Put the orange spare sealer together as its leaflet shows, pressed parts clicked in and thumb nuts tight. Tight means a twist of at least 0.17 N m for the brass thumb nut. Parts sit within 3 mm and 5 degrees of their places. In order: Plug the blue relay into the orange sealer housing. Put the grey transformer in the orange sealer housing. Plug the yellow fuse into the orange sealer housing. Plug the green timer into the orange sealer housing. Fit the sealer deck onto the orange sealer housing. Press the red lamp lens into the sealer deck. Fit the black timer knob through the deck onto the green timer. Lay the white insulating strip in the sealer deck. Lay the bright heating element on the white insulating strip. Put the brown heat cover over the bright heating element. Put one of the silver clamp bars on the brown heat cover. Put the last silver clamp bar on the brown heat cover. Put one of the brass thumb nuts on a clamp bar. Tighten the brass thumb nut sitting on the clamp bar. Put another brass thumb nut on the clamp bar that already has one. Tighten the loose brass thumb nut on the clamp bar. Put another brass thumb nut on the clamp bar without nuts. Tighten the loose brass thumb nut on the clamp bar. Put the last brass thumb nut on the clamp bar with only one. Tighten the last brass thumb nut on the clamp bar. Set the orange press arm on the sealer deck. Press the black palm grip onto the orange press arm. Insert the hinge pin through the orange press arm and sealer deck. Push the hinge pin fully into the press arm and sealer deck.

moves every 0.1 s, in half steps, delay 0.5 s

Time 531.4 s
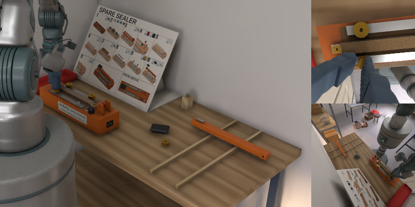C528 R418698655500600500521500402013e417556600

R502514496502616499500
R502514494501616498500
R503516495500616500500
R501516494500618500500
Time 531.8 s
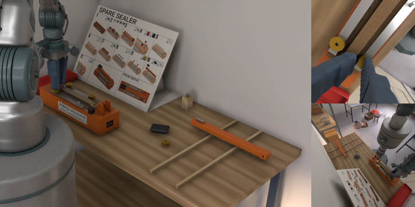C528 R419698655500600499443499418013e418556600

R500516494500618500500
R499516496500616500500
R499516496500616500500
R498516497499618498500
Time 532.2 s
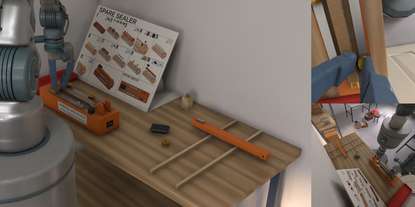C528 R419698654500600500401500486013e418556600

R497516497499618499500
R497516498500616500500
R496516499500616500500
R496516499500616500500
